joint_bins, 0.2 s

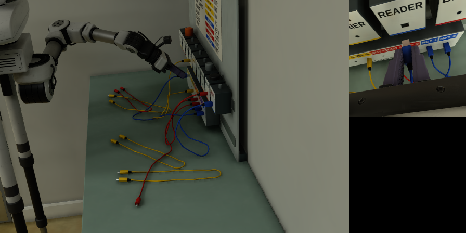R joints -82 105 81 126 113 56 -58, 774 106 197, 76 0 -65, 0 -100 0, 14. Torso joints 605. Base. Camera 531 -1659 871, 10 90 -43, 99 -14 -6

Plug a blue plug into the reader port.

134 127 131 121 130 127 129 0 128 128 128 128
